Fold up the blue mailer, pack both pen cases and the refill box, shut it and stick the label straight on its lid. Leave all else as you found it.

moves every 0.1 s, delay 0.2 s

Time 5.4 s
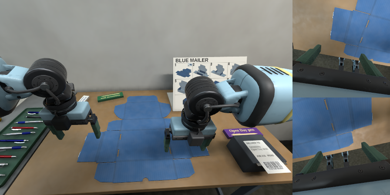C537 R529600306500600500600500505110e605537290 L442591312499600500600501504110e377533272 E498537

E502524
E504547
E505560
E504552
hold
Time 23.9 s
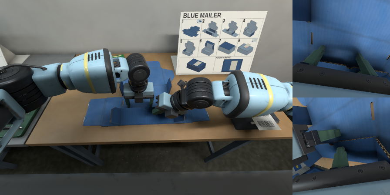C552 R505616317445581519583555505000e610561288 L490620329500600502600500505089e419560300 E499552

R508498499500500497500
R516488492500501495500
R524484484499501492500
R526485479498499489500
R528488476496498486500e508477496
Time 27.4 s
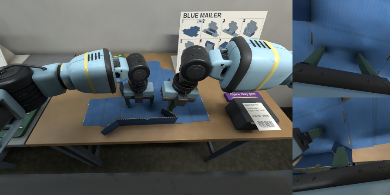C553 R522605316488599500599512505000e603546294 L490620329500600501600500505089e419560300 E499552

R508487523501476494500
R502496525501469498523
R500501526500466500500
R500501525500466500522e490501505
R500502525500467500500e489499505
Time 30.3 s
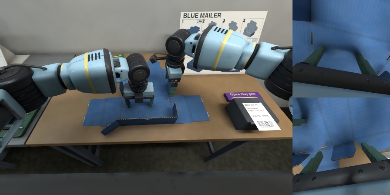C553 R525614350500600500495500600110e584550302 L490621329500600501600500505089e419560300 E499552

R501495491
R501490494
R500487491497500500500e504490499
R501484488495500500500
R501484484494499500500
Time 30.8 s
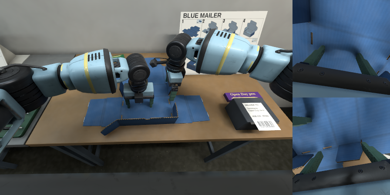C553 R525613346500600501495499600110e588549301 L490621329500600501600500505089e419560300 E499552

R501484482493499500500
R501488478491500499500
R500493476490500499500
R501497476492500500500
R501502477494500500500
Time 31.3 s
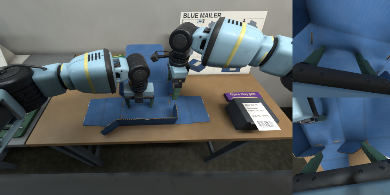C553 R526603339500600492495508600110e590545300 L490621328500600501600500504089e419560300 E499552

R501506479
R501510481497499500500e507502497
R502513483
R501515486497500500488
R501517492498500500500
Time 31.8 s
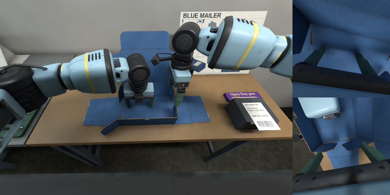C553 R526601329500600490495510599110e595543298 L490621329500600501600500504089e420560300 E499552

R501517498500500500479
R501517501500500499500
R501516503501500499475
R501517505501500500500
R501516505501500500500
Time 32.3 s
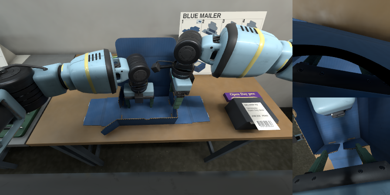C552 R526604326500600496495504600079e597544298 L490621329500600502600500504089e420560300 E499552

R501518502499499500500
R501519502
hold
hold
L499503500
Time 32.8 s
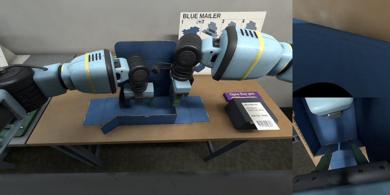C552 R526605327499600502495498600057e598545298 L490621329500600502600500504089e420560301 E499552

L498492500498499500478
L498479498499499499500e493486501
L497470495500499499460
L494469491500500500472
L492469487500500500465
L486469481
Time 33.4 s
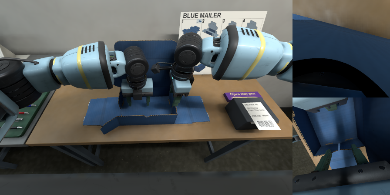C552 R526604327500600502495498600057e598544297 L489612326500600501600500505058e417555300 E499552

L480470474499500501481
L474480465e469488490
L469492457499500500488e465493486
L466500453
L467506455
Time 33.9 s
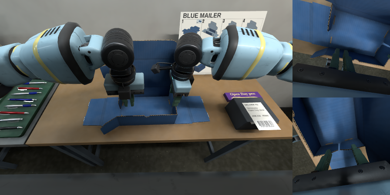C552 R526604327499600502495498600057e598544297 L478596310500600502600500505005e401547295 E499552

L473522467
L478536484
L477534506
L476524521
L485513518
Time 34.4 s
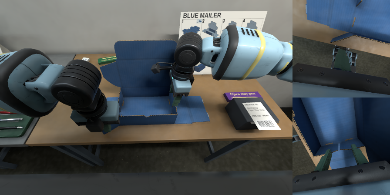C552 R526604327500600502495498600057e598544297 L465604291500600501600500505000e388552288 E499552

L495506508
R501519502498500500500
hold
hold
hold
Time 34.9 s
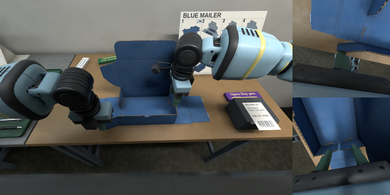C552 R526604327500600503495497600057e598544297 L458610297500600501600500505000e382555283 E499552

hold
L500501503
L501502505
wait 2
L500501504
L499500513e501495501
L498499524499500500500
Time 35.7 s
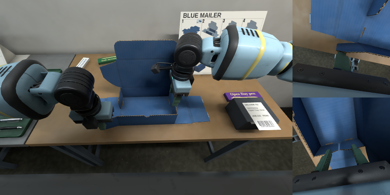C552 R526604327500600502495498600057e598544297 L458610297500600501600500505000e383555283 E499552

L501501530
L506503531
L514505530
L521507527
L526511520
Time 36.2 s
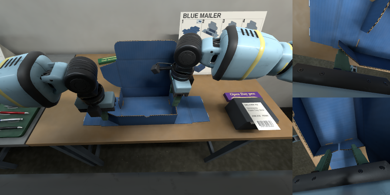C552 R526605327500600502495497600057e598545297 L459610309500600500600500505000e386554286 E499552

L528514513
R501519501 L529517506
L529514499e524505511
L523509493
L517505490
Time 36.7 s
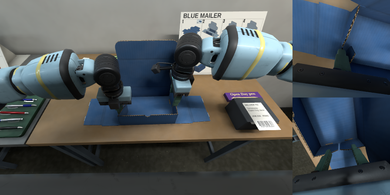C553 R526605327500600503495497600057e598544297 L473616317500600500600500505000e402558295 E499552

L511503490
L506501492
L503501496
hold
hold
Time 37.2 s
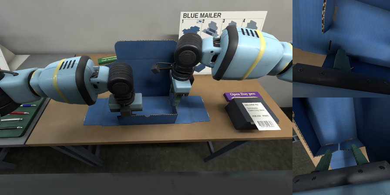C553 R526605327500600503495497600057e598544297 L480618312500600500600500505000e405559296 E499552

hold
L494483509
L487466515
L479462515
L471466513
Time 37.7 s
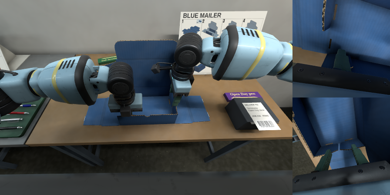C553 R526605327500600503495497600057e598544297 L479612313500600500600500505000e403555296 E499552

L460474512e469483485
L450485511e463488479
L442497510e459496473
L438506509e458501468
L440513508
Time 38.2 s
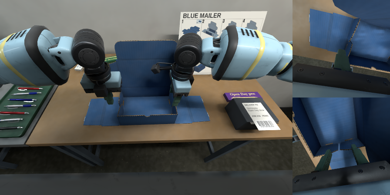C553 R526605327500600503495497600057e598545297 L461598318500600500600500505000e390548289 E499552

L446520507
L456532505
L467538503
L482526502
hold
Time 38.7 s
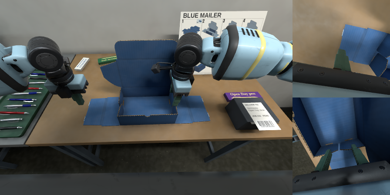C553 R526604327500600503495497600057e598544297 L430607321501600500600499505000e371552272 E499552

L500501502
hold
R501519500497499500506 L500503501
L503515499
R501519500497500500508 L505526498500501500500e502508501
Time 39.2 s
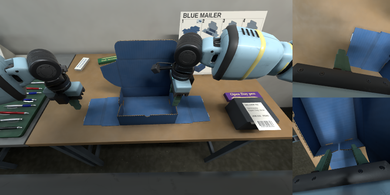C553 R526604327500600503495497600057e598544297 L426613321500600500600500505000e369554269 E499552

R501520499 L504524499e503506502
L501515501
L500508502
hold
hold
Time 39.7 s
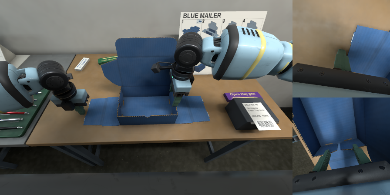C552 R526604328499600503495497600064e598544297 L427621320500600501600500504000e370557270 E499552

L508505502
L514503502
L514499502
L506495502
L506491503
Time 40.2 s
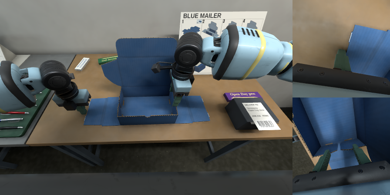C552 R526604328500600503495497600064e598544297 L430621320500600500600500504000e372557271 E499552

L507490503
L508490503
L510490503
L512490503500500496500
L515491503500500492500
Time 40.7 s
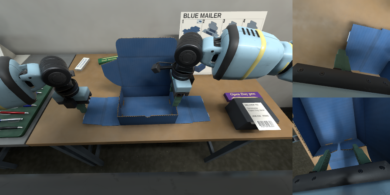C553 R526604328500600503495497600064e598544297 L430617320499600500600501504000e372556272 E499552

L518492503500500486500
L522493503501501481500
R501521499496499500500 L523496503501501480500
L525498502500501480500
L527500502500500479500e495506492
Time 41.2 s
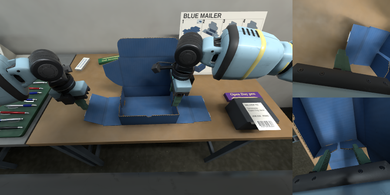C553 R526604328500600503496497600064e598544297 L436611320518598501598482505000e369556268 E499552

L527500503500500480520
L521489503501500486500
L518479502501500490536
L518481502500500493500
L517488502500500495527
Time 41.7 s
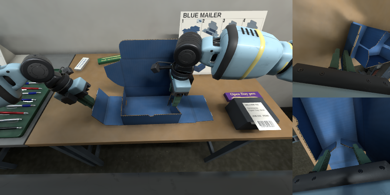C553 R526604327500600503495497600065e598544297 L446608320546589502589454504019e367558265 E499552

L516494502500500495500
L517498502500500495521
L528501503500500494500
L540503504500501494486e516507518
L537505506500500496500e517506519
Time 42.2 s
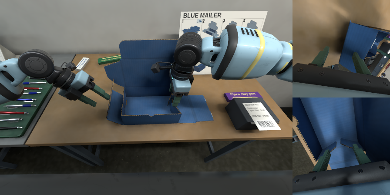C553 R526604327500600503495497600065e598544297 L455601321555583503583444504074e369558267 E499552

L527506508500500498500e515505516
L514505506499500499500
hold
L500502503
hold
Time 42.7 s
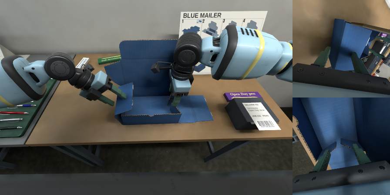C553 R526604328499600503495497600065e598544297 L471602323561579502579438503060e376561275 E499552

hold
hold
R502519498497500500509 L514506504500499508492
L526509505499499516500
L522512505499500519500
L509515506500500519500
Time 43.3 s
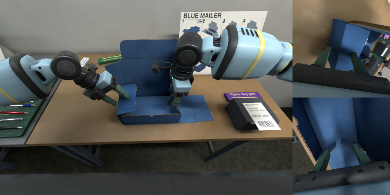C553 R526604328499600503496497600071e598545297 L475603323555583503583444504053e379561278 E499552

L502516508504498519500
L500516511510496519492
L497514513517496521500
R504520497496499499500 L496513514522496522492e525487514
L492509513524498522495e523488512
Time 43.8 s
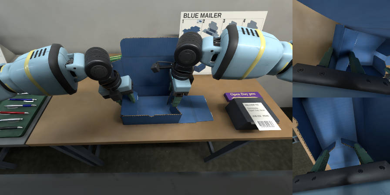C553 R525604328499600503496497600071e598544297 L478611327517597517598482504045e397554293 E499552

L490506511525500521500e521493510
L488504507523501519496e519495508
L487502505520502517500
L486502504512501511500
L486504503
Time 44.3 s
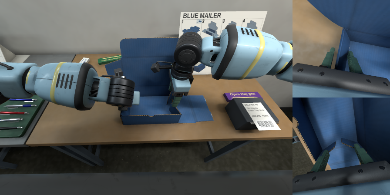C553 R525604328498600503495497600071e597545297 L473614331484580557598517504037e408550298 E499552

L488508503
L491511503
L493514503
L493517503
L494519503
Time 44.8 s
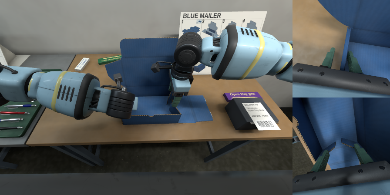C553 R525605328498600503495497600071e598545297 L470615331482577561598519504036e407551298 E499552

L494519504
hold
hold
L494516504
hold
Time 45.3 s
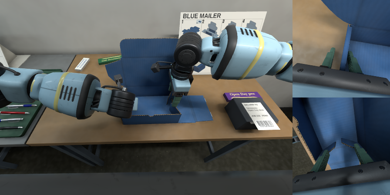C552 R525605328498600503495497600071e597545298 L470617331482579558598519504036e407553298 E499552

L495515505
L499508505502500501500
L504500505502500500505e504498502
L507492502493499495500e497493500
L508487496482498489500e488491496
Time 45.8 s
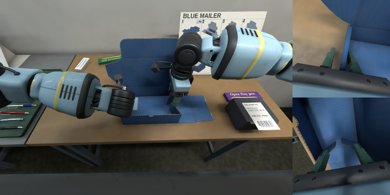C552 R525604328499600503495497600071e598545297 L471616331482580558598519504036e407553298 E499552

L505487491475497489500
L504491489472498492503
L504493489471499492500
L504494489472499493500
L502496494482499496500
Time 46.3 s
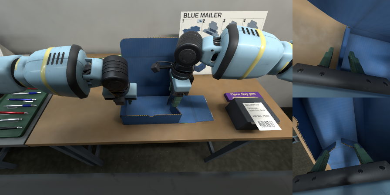C553 R525604327499600502495497600071e598544297 L474610326494597522600505504044e403549296 E499552

L502499499493500498500
hold
hold
L500508502500500501480
L500514503500500501460
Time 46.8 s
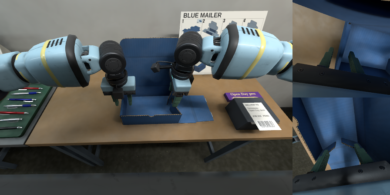C553 R525604327499600502495497600071e598544297 L474608323500600500600500505044e403550296 E499552

L501511502500500500460
hold
hold
hold
hold
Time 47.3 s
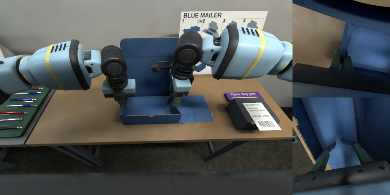C553 R525604327499600502495498600071e598544297 L474612324500600500600500505009e403552296 E499552

R503519498
R502511500e498501501
R501502501
R500494502
R501487501499502500489
R512483499499511500500
R526486499499522500483
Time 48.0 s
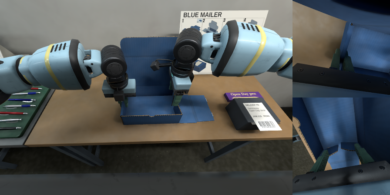C553 R525602327500600500495500600072e597543296 L474612323500600500600500504009e403552295 E499552

R536493499500529500500
R538499498500531500486e529498482
R537502498499532500500e526497482 L500502500
R536503498499532500489
R534506499500532500500
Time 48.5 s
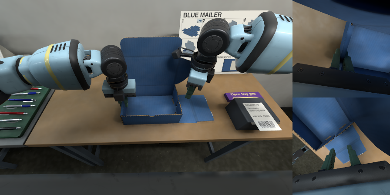C553 R543597327500600500547500588035e611540288 L474612323500600500600500505009e403552295 E499552

R531509499500533500490
R527513499499533500500
R525515500499532500493
R525516501500532499500e513504487
R525519500500531499495e512504487 L500503500e500497500
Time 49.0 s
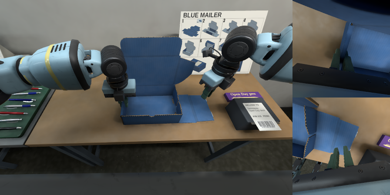C553 R559601326499600500587501549007e620542280 L474612323500600500600500504009e403552295 E499552

R527526500500524500500e512509486 Le501497500
R528531501500516500500e511511487
R518521501500508500500
R506507501
R500500501500500500500
